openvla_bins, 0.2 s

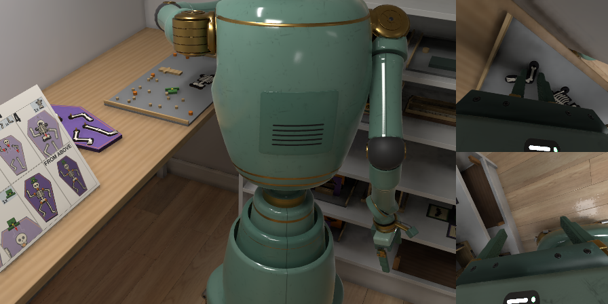R 501 311 1639, 30 79 54, -49 61 -62, 110. L -6 -319 1963, 1 83 56, -8 56 -82, 23. Base. Camera 1648, 0 -83 -56

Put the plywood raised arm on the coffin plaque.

128 128 128 128 128 128 255 128 132 130 128 128 128 53 128 128 128
